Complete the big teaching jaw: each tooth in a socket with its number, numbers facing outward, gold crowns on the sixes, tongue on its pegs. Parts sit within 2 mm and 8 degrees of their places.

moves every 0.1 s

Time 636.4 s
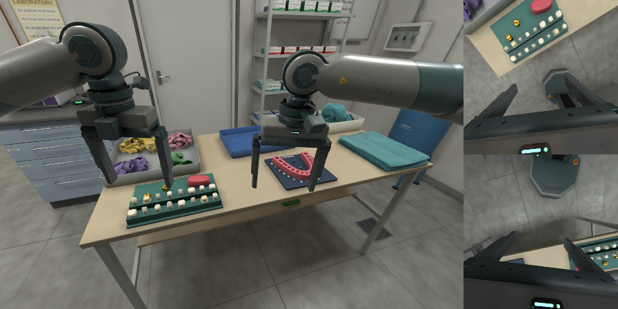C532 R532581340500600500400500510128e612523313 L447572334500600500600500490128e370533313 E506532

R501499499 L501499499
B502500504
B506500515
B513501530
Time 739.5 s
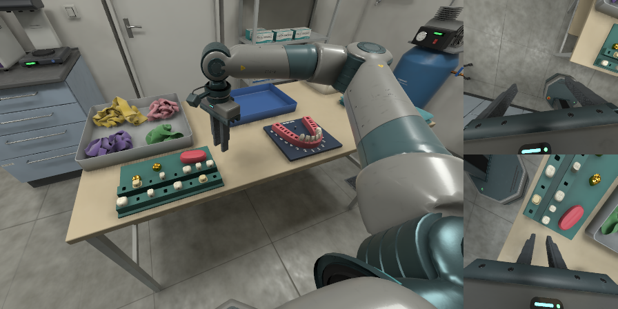C544 R491605368500600501434500575029e576541364 L362567267500600499569500573128e340535193 E472544

R434501468500514501500e433495510
R434501468499514500500e430493506
R434501468500514500500
R434500469500514501500
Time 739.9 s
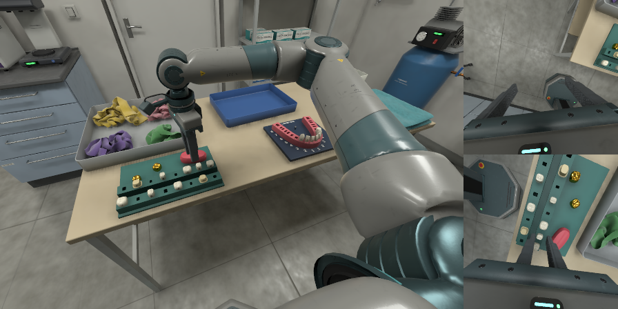C544 R466606356501600500449501586029e553539367 L362567267500600499569500573128e340535193 E472544

R437500470500513501500
R442501473500512501500
R454505479500510501500
R467509486500507501500
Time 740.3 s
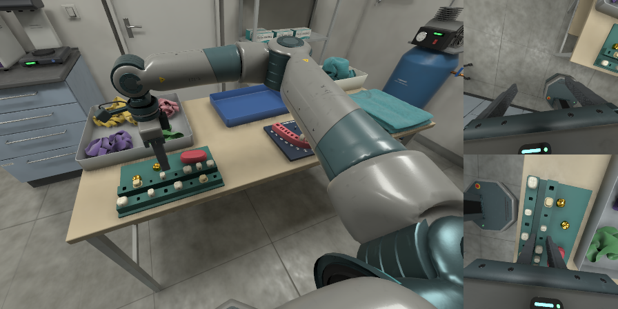C544 R448607348501600500461501592029e533538365 L362567267500600500569500573128e341535193 E472544

R482511493500504501500
R492511498
R498509500
R500508500
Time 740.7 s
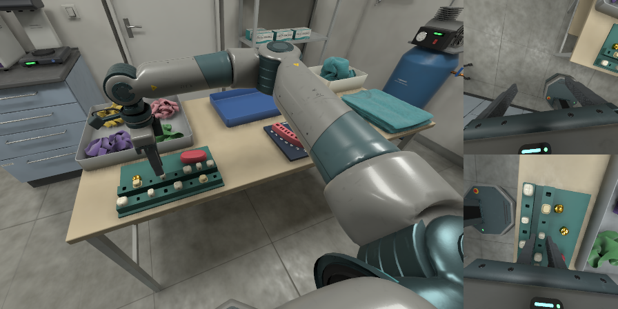C544 R444610347501600500464500593029e528540364 L362567267500600500569500573128e341535193 E472544

R501506500
R501504500
hold
hold
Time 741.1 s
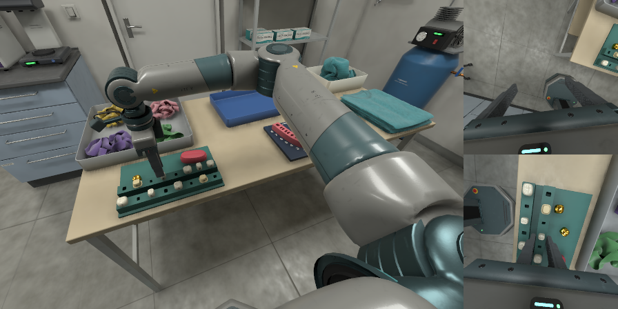C544 R444612347500600500463500593029e527542364 L362567267500600500569500573128e341535193 E472544

hold
hold
hold
R502500500
R503500500
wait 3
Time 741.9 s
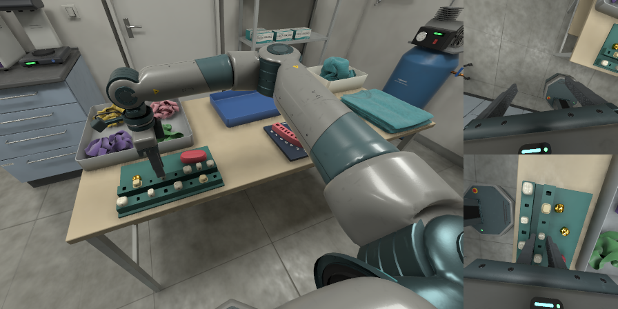C544 R445612347500600500463500593029e528542364 L362567267500600500569500573128e341535193 E472544

R501501501500501500500
R501505502
R502514502
R502521501
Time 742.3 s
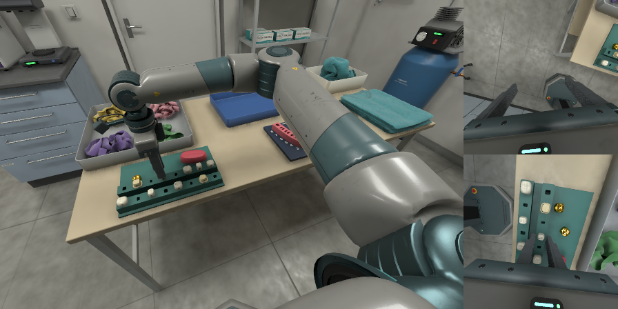C544 R445615348501600500464500593029e528543365 L362567267500600500569500573128e341535193 E472544

R502521500e500510501
R502515499
hold
R501502499
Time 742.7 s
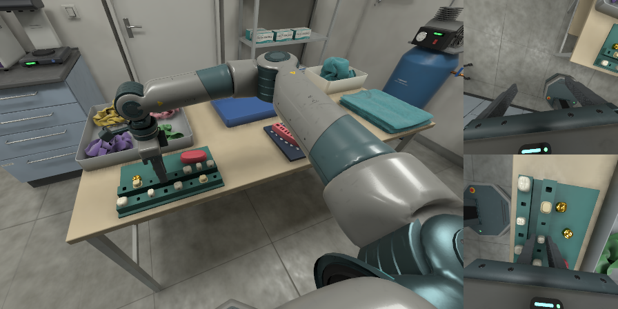C544 R445620348501600500464500593029e528546365 L362567267500600500569500573128e341535193 E472544

hold
R501499500500501501471
hold
hold
R501499500500500500500
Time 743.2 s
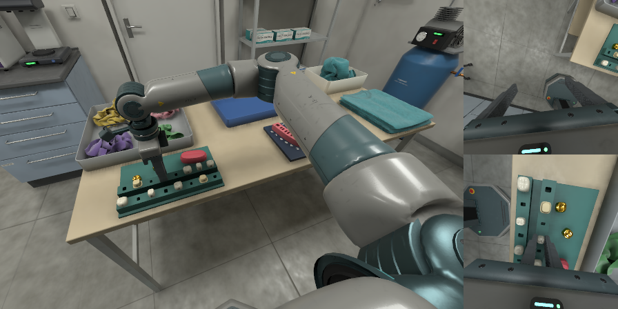C544 R445620348500600500465500594019e528546365 L362567267500600500569500573128e341535193 E472544

hold
hold
hold
R502493500
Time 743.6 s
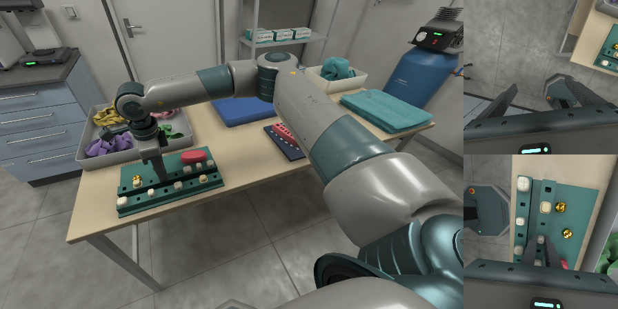C544 R445620348500600500465500594019e528546365 L362567267500600500569500573128e341535193 E472544

R502484500
R501471500500502500500
R501461500500504500500
R508456503500507500500
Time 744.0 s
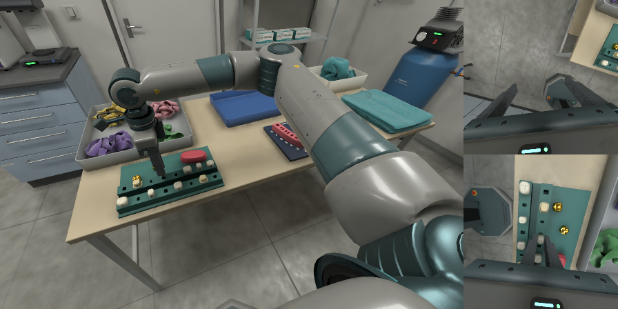C544 R445611348500600500467500594019e528541364 L362567267500600500569500573128e341535193 E472544

R518458507500509500500
R535466514500512500500
R549475519500514500500
R560486523500515500500
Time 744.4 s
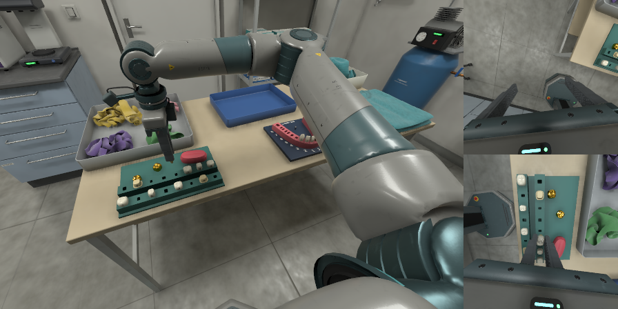C544 R456600353499600500481500598019e538535365 L362567267500600500569500573128e341535193 E472544

R565494524500515499500e562497503
R565498524500516499500
R564498525500516499500
R563497525500516500500
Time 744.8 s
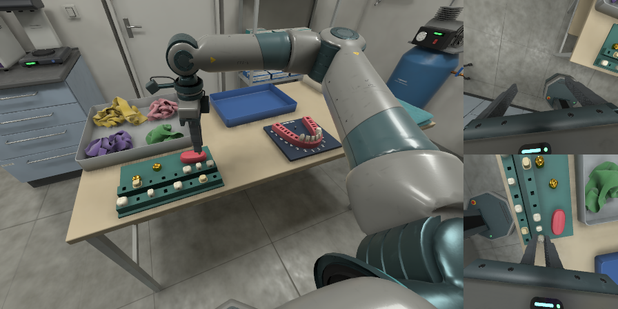C544 R477599361500600500499500600019e560534366 L362567267500600500569500573128e340535193 E472544

R563496525500516500500
R564497525500516500500
R565498526500516499500e558503486
R566499526500516499500
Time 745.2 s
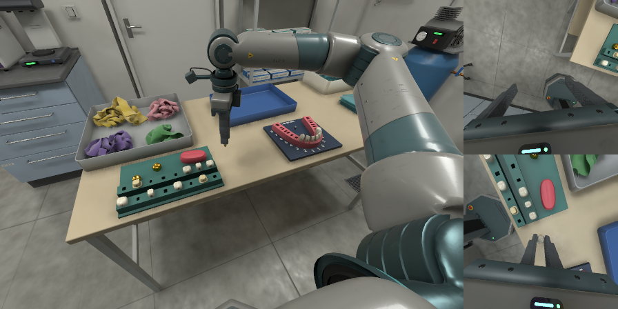C544 R498599370500600500517500598019e581536362 L362567267500600500569500573128e340535193 E472544

R566500526500516499500
R565501526500516500500
R564501527500516500500
R564501527500516500500
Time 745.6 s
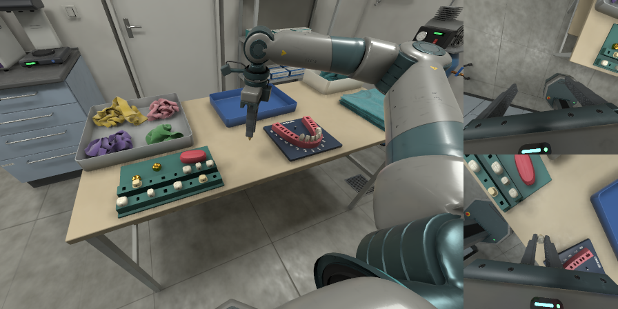C544 R519599379499600500535500594019e599539355 L362567267500600500569500573128e340535193 E472544

R564500527500516499500e541507478
R564500527500515499500e539507477
R564500527500515499500e534506478
R564501526500516499500e532508478
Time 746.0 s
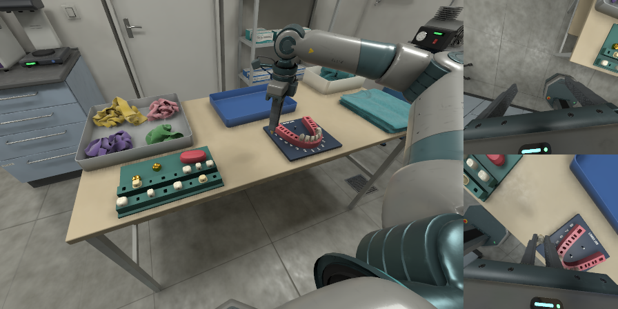C544 R541599388499600499551501586019e613542348 L362567267500600500569500573128e340535193 E472544

R562501526501516499500e527506480
R559503525501515499500
R554506523501514500500
R543512518500512500500
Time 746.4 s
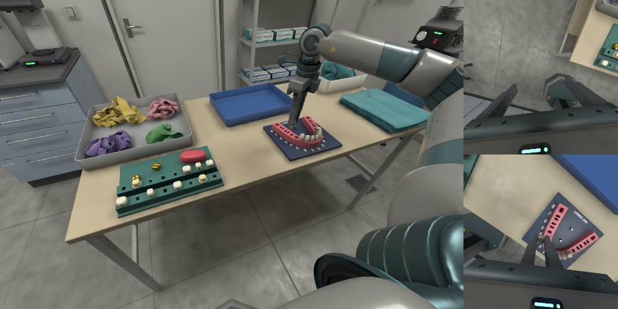C544 R560600397499600500565501576019e622544341 L362566267500600500569500573128e340535193 E472544

R531515512500509500500
R518515506
R508513502501502499500
R502511499
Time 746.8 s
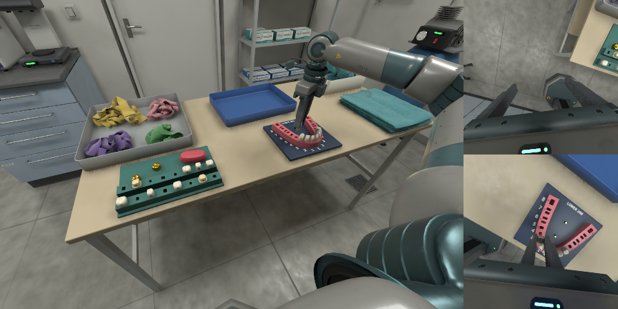C544 R566606399500600500570500572019e625546338 L362566267500600500569500573128e340535193 E472544

R500510498
R500508498
R501506499
R501504499
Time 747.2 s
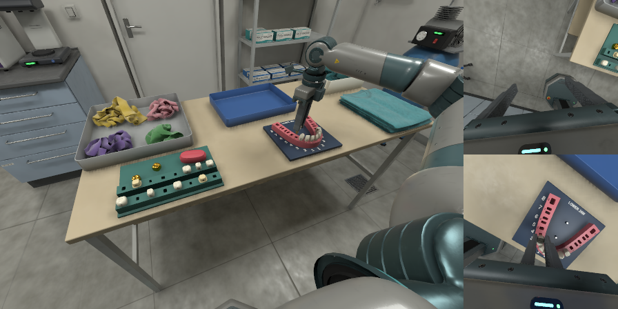C544 R566609399500600500570500571019e625547338 L362566267500600499569500573128e340535193 E472544

R501503499
hold
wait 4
R499499499
hold
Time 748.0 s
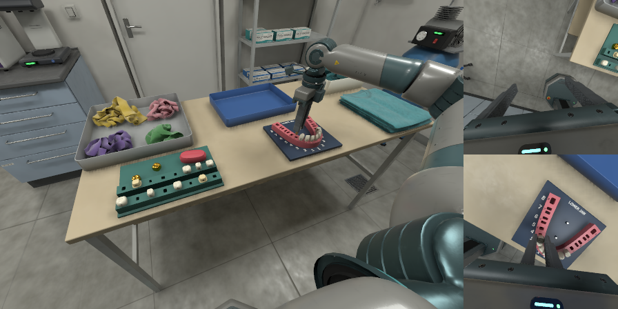C544 R566609399500600500570500571019e625547338 L362566267500600499569500573128e340535193 E472544

hold
hold
R500498498
hold
hold
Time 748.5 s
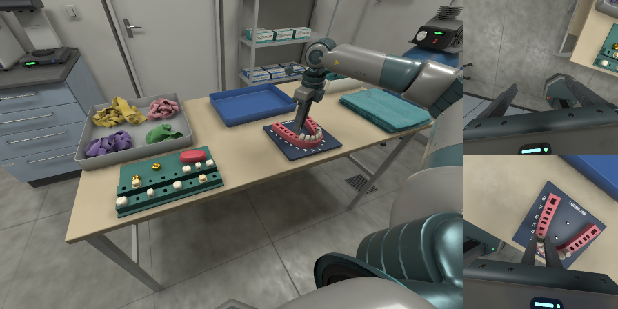C544 R566609399500600500570500571019e625547338 L362566267500600499569500573128e340535193 E472544

R500499499
R501501498500501500500
R501503497
R501505497
R500506498
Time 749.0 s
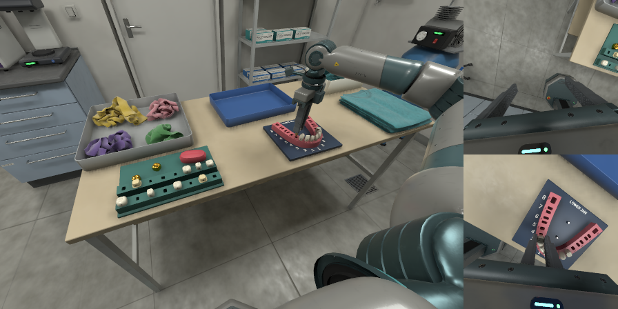C544 R566611398500600500571500571019e626548338 L362566267500600499569500573128e340535193 E472544

R500506499
R500506499
R500506499
R500506499
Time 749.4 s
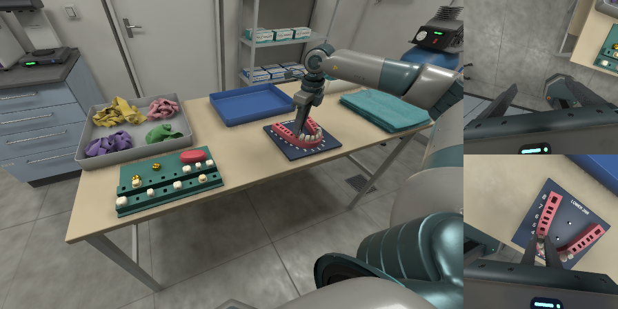C544 R566613398500600500571500571019e626548338 L362566267500600499569500573128e340535193 E472544

R500506499
R500506499
R500507499
R499507499
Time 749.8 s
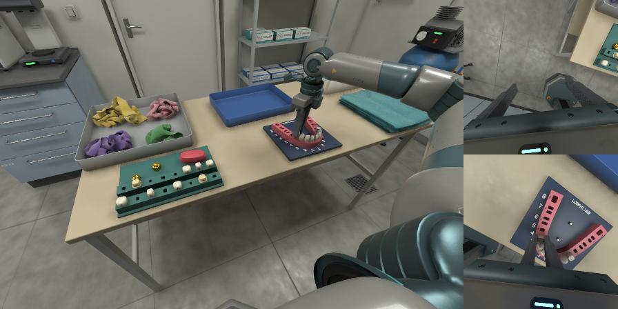C544 R566615398501600500571500571019e626549338 L362566267500600500569500573128e340535193 E472544

R498507499
R498507499
R498506499500500501500
R498505499
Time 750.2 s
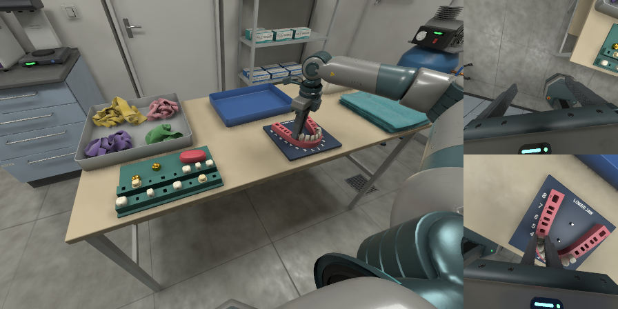C544 R566618398501600500571500571019e625550338 L362566267500600500569500573128e340535193 E472544

hold
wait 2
R500499499500500500500
hold
hold
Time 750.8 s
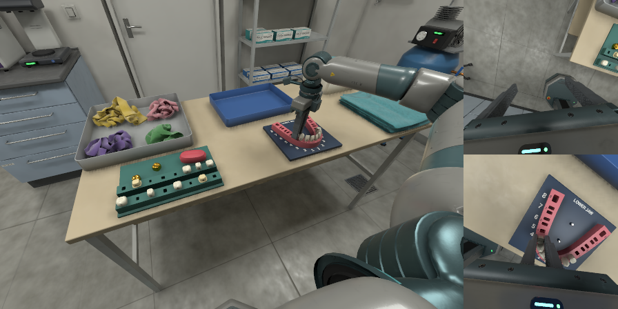C544 R566618398501600500571500571019e625550338 L362566267500600499569500573128e340535193 E472544

hold
R500499499
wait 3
R500499499500500500515
R500499499500500500508
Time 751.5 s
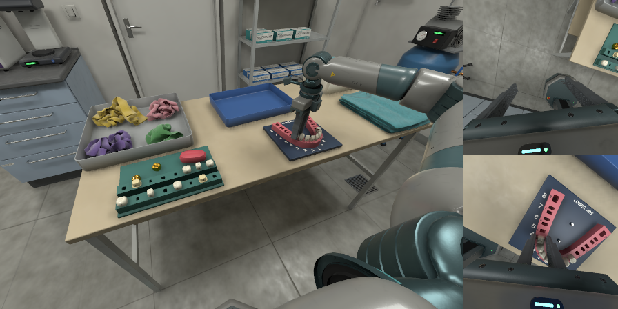C544 R566618398500600500571500571034e626550338 L362566267500600499569500573128e340535193 E472544

hold
hold
R500498499
R500493499
R500487498500500501500
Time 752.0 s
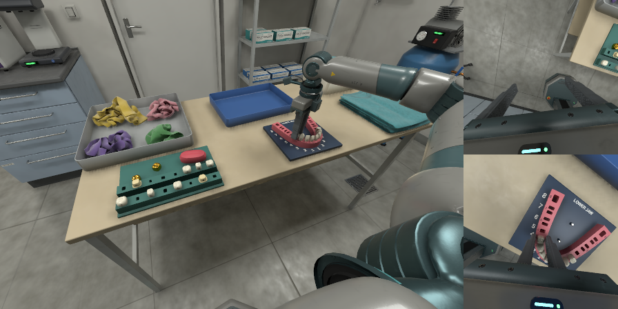C544 R566617398501600500571500571027e626550338 L362566267500600499569500573128e340535193 E472544

R497477498500498501500
R494469496500495501500
R482469490500492500500
R468474483500489500504
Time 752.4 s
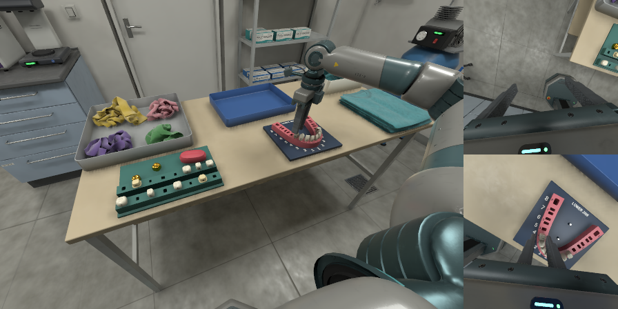C544 R564609397499600500567500574027e625548338 L362566267500600499569500573128e340535193 E472544

R454483474500487499500
R445491469500486500500
R440497466500485500500e473490521
R438500465500484500500
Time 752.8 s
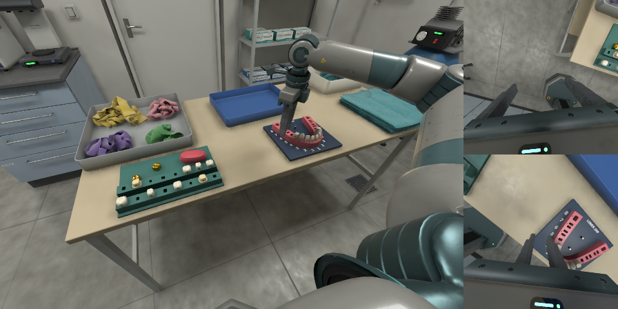C544 R550605390500600500557500582031e619546343 L362566267500600499569500573128e340535193 E472544

R439501466500484500500
R439501466499484500500
R438500466499484501500
R437499465499484501500
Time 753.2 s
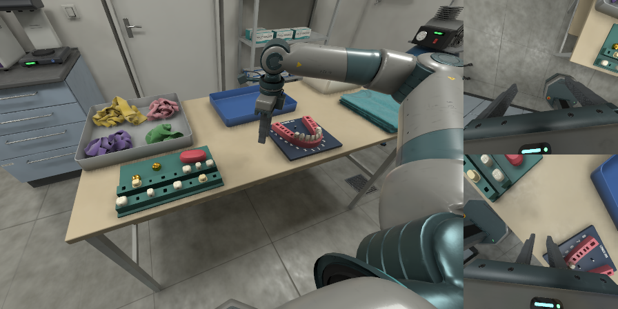C544 R526605378501600500539499592031e607543352 L362566267500600499569500573128e340535193 E472544

R437499464500484501500e449491525
R438499463500485501500
R438500463500485501500
R438501464499485501500
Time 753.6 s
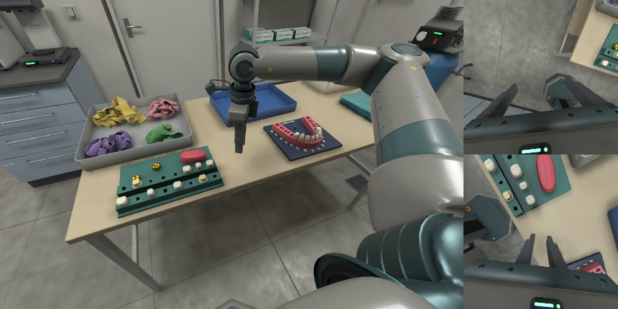C544 R505606366500600500522499598031e590540360 L362566267500600499569500573128e340535193 E472544

R438501465499484500500e436494518
R438501467500484500500
R438499466500484500500
R438496465500484501500
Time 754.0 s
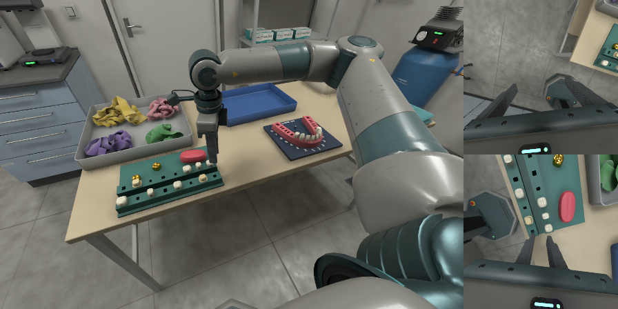C544 R484606355501600500503500600031e568538365 L362566267500600499569500573128e340535193 E472544

R439497464500484501500
R439498464500484501500e430495500
R439499465500484501500
R439499466500485501500
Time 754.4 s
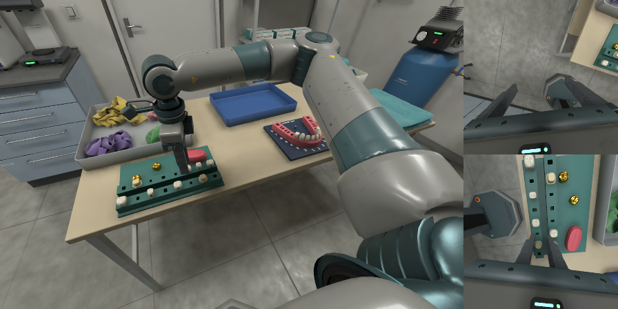C544 R463605343501600500485500599031e544536366 L362566267500600499569500573128e340535193 E472544

R441500469500485501500
R446503472500486501500
R458506478500489501500
R471510483500492501500
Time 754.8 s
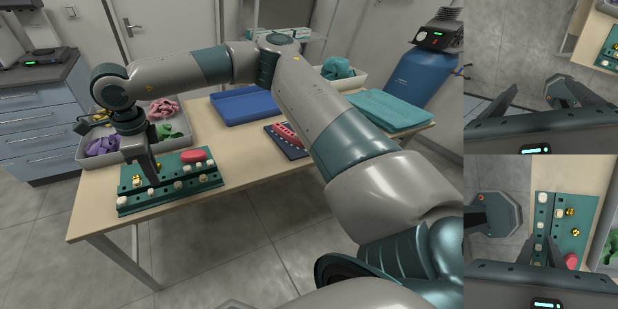C544 R445606334501600500469500595031e524537363 L362566267500600500569500573128e341535193 E472544

R484511490500495501500
R494511495
R499509498
R501507499
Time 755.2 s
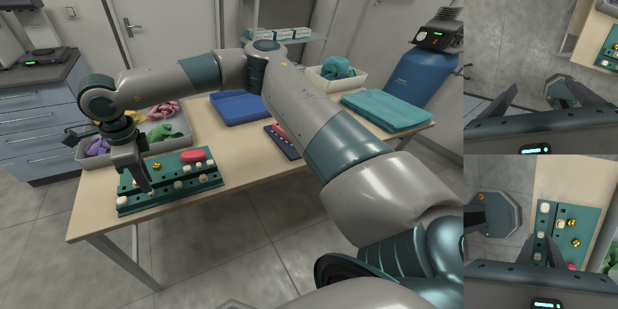C544 R440610332500600500465500594031e520539362 L362566267500600500569500573128e341534193 E472544

R501505500
R501503500
hold
R502500500
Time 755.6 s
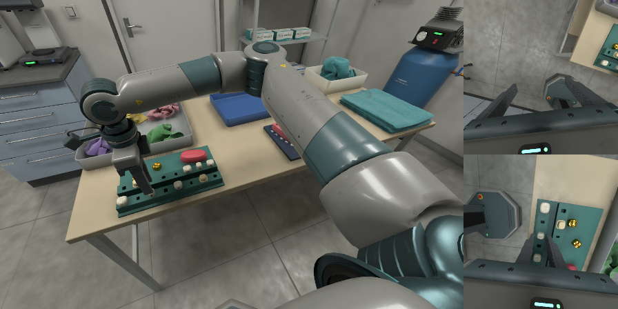C544 R440612332500600500465500594031e520540362 L362566267500600500569500573128e341535193 E472544

R502500500
hold
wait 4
R502499500
hold
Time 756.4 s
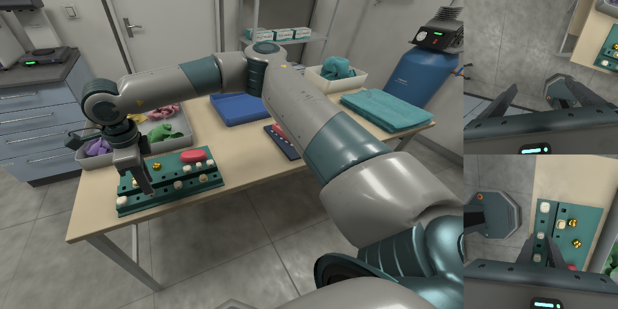C544 R440612332500600500465500594031e520540362 L362566267500600500569500573128e341535193 E472544

hold
hold
R502502499
R502506499
R502514499
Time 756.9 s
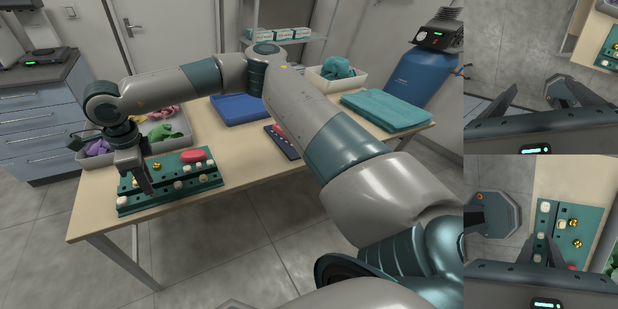C544 R441613332500600500465500594031e520541362 L362566267500600500569500573128e341535193 E472544

R501519500
R500518500
R500513500500499500500
R500507500
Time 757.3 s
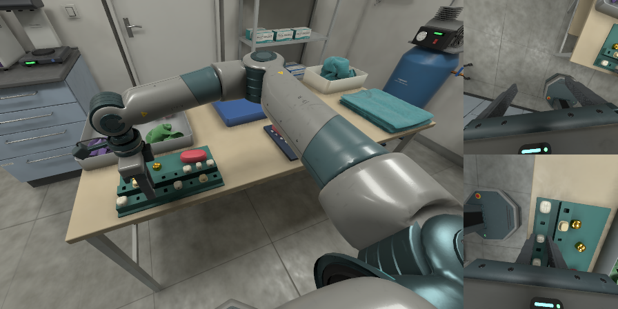C544 R440619332500600500464500593031e519545362 L362566267500600500569500573128e341535193 E472544

hold
hold
R502500499500500500469
hold
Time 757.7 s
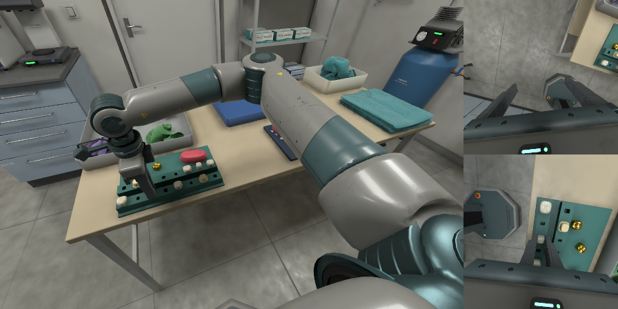C544 R440619332500600500464500593020e519545362 L362566267500600500569500573128e341535193 E472544

hold
R501499500
hold
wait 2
R501493499
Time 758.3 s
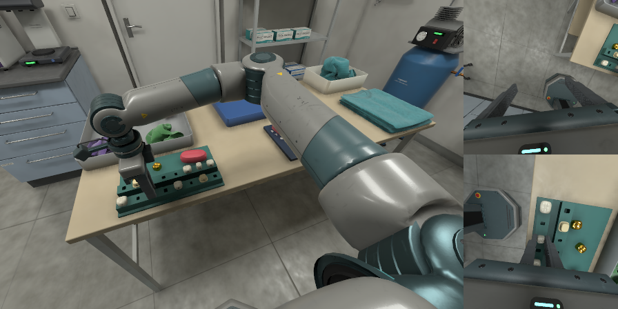C544 R440619332501600500464500593020e519545362 L362566267500600500569500573128e341535193 E472544

R501484499
R502471500500499501500
R504461502500497500500e506475499
R511456505500494500500
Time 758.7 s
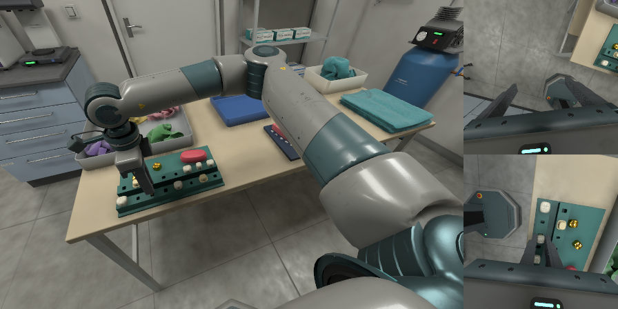C544 R440614332500600500463500593020e520541362 L362566267500600500569500573128e341535193 E472544

R520457508500492500500
R535467515500489500500
R548477521500488500500
R557488527500487500500
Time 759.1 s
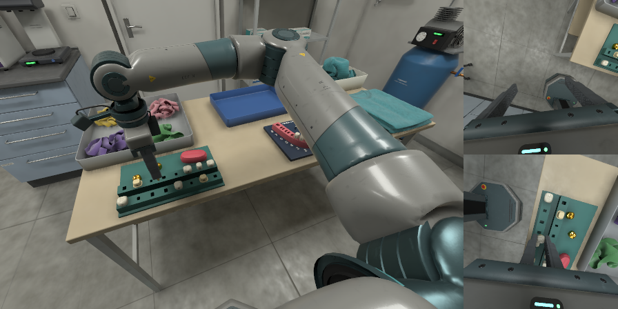C544 R448601336500600500454499589020e531534364 L362567267500600500569500573128e341535193 E472544

R562495530500487499500
R564497532500486499500
R565496534500486499500e568505502
R565497535500486499500
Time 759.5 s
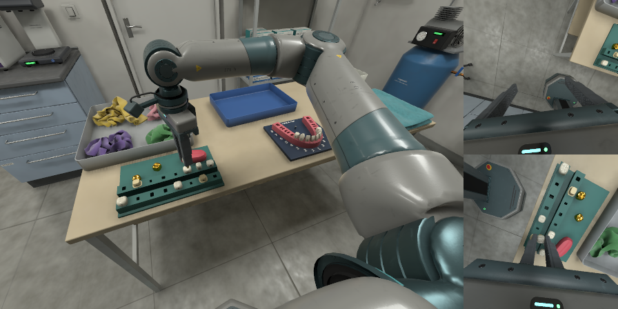C544 R467599345499600500441499581020e553536366 L362566267500600500569500573128e340535193 E472544

R565498535500486499500
R564499536500486499500
R563499536500486499500
R563498535500487499500e561508486
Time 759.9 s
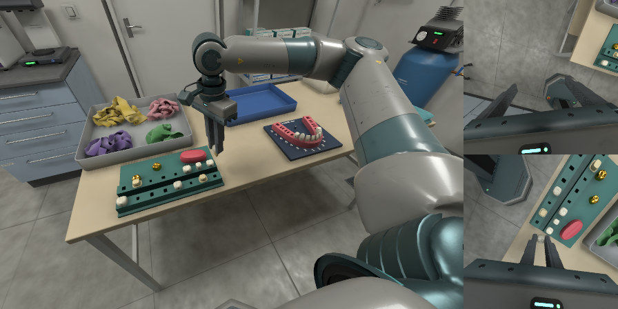C544 R491598359500600500427500568020e576539364 L362566267500600500569500573128e340535193 E472544

R564498533500487500500e558508483
R565497532500486500500e557506480
R565498531500486500500
R563499531501486499500
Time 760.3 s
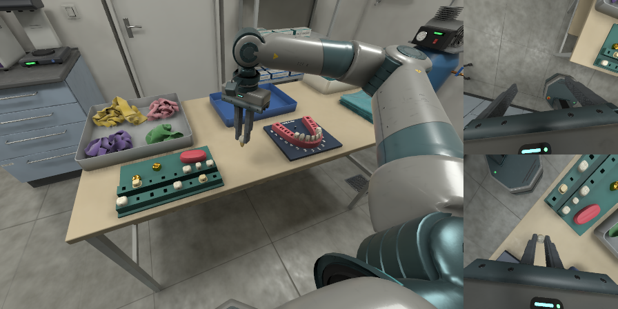C544 R512598370499600499417500556020e596542357 L362566267500600500569500573128e340535193 E472544

R562499531501486499500
R562500532501486499500
R562500532500486500500
R564501533500487499500
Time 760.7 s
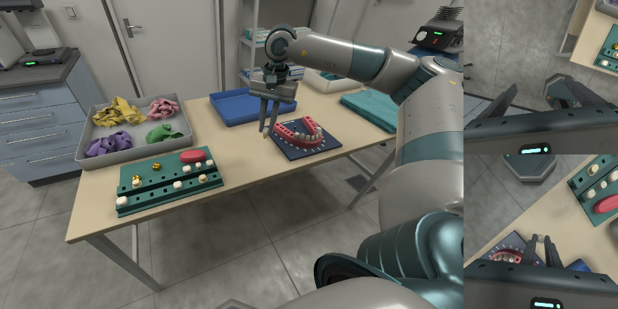C544 R532598381499600500409500542020e611545349 L362566267500600500569500573128e340535193 E472544

R565502534501487499500e531506478
R565501534501486499500e527502479
R564500532501486500500
R564499532501486500500
